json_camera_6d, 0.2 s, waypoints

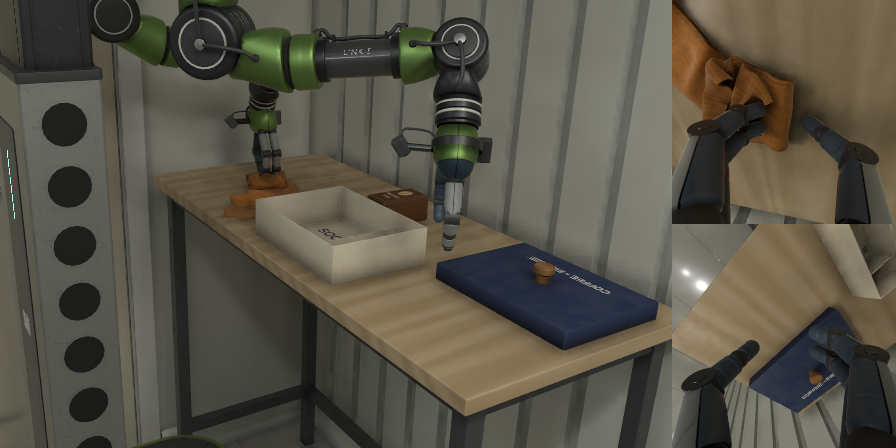R 156 2 1073, -2 87 50, 10 -49 86, 55, tips 0 -36 146, 12 35 146, -12 36 146. L -156 -116 1707, 5 99 16, -38 -13 91, 39, tips 0 28 146, 12 -27 146, -12 -27 146. Base. Camera 497, 3 -94 -34
{"right": {"position": [0.156, 0.002, 1.073], "rotation": [-0.995, -0.065, 0.078, 0.100, -0.492, 0.865], "gripper": 0.055, "thumb": [0.000, -0.036, 0.146], "index": [0.012, 0.035, 0.146], "middle": [-0.012, 0.036, 0.146]}, "left": {"position": [-0.156, -0.116, 1.707], "rotation": [-0.922, 0.107, -0.371, -0.383, -0.129, 0.915], "gripper": 0.039, "thumb": [0.000, 0.028, 0.146], "index": [0.012, -0.027, 0.146], "middle": [-0.012, -0.027, 0.146]}, "base": [0.000, 0.000, 0.000]}

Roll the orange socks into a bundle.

{"right": {"position": [0.155, 0.002, 1.073], "rotation": [-0.995, -0.065, 0.078, 0.100, -0.492, 0.865], "gripper": 0.055, "thumb": [0.000, -0.036, 0.146], "index": [0.012, 0.036, 0.146], "middle": [-0.012, 0.036, 0.146]}, "left": {"position": [-0.154, -0.114, 1.704], "rotation": [-0.922, 0.109, -0.371, -0.381, -0.103, 0.919], "gripper": 0.029, "thumb": [0.000, 0.023, 0.146], "index": [0.012, -0.022, 0.146], "middle": [-0.012, -0.022, 0.146]}, "base": [0.000, 0.000, 0.000]}
